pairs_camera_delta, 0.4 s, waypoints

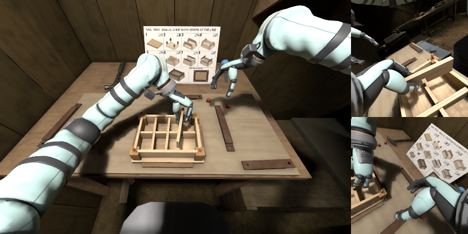R 162 -97 431, -17 85 50, -40 -53 75, 60, tips 13 3 105, 20 75 105, 6 75 105. L 26 14 442, 0 86 51, -100 -1 1, 4, tips 15 -28 105, 23 -43 106, 5 -46 105. Base. Head 1 42. Camera 463, 0 -63 -77

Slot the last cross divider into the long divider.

R: position x=+56 y=-3 z=+8 rotation rx=+14.8 ry=-11.3 rz=-18.2 grip=+1 thumb thumb_x=+0 thumb_y=+0 thumb_z=+0 index index_x=+0 index_y=+0 index_z=+0 middle middle_x=+0 middle_y=+0 middle_z=+0 | L: position x=+0 y=+0 z=+0 grip=-4 thumb thumb_x=+1 thumb_y=-23 thumb_z=-9 index index_x=-7 index_y=+12 index_z=-6 middle middle_x=-1 middle_y=+8 middle_z=-4 | base forward=+0 left=+0 turn_left=+0.0 | head pan=+0.1 tilt=+0.0
